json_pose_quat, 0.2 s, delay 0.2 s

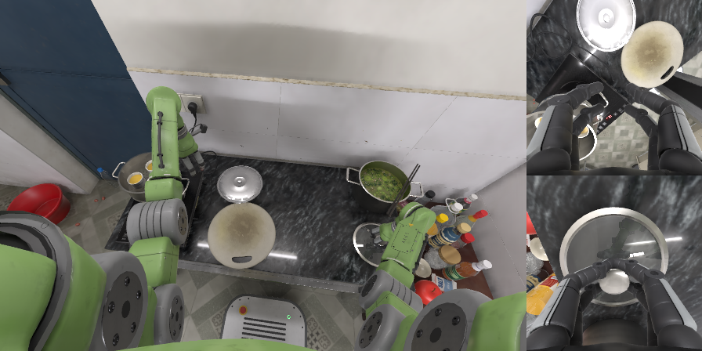R 427 -426 796, 0 0 -100, 10 100 0, 0, tips 18 -6 145, 18 5 145, -18 18 146, -18 -17 146. L 523 306 1061, -5 -6 -100, -69 -72 8, 31, tips 18 24 147, 18 -24 147, -18 -23 146, -18 24 147. Base. Camera 105 8 1672, 55 7 -83, 12 -99 0
{"right": {"position": [0.427, -0.426, 0.796], "rotation": [0.000, 0.048, 0.999, -0.001], "gripper": 0.000, "thumb": [0.018, -0.006, 0.145], "index": [0.018, 0.005, 0.145], "middle": [-0.018, 0.018, 0.146], "ring": [-0.018, -0.017, 0.146]}, "left": {"position": [0.523, 0.306, 1.061], "rotation": [0.036, 0.927, -0.374, -0.011], "gripper": 0.031, "thumb": [0.018, 0.024, 0.147], "index": [0.018, -0.024, 0.147], "middle": [-0.018, -0.023, 0.146], "ring": [-0.018, 0.024, 0.147]}, "base": [0.000, 0.000, 0.000]}

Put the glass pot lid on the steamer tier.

{"right": {"position": [0.425, -0.424, 0.814], "rotation": [-0.001, 0.048, 0.999, 0.003], "thumb": [0.018, 0.017, 0.132], "index": [0.018, -0.025, 0.125], "middle": [-0.018, -0.016, 0.127], "ring": [-0.018, 0.015, 0.128]}, "left": {"thumb": [0.018, 0.023, 0.147], "middle": [-0.018, -0.024, 0.147], "ring": [-0.018, 0.025, 0.146]}}
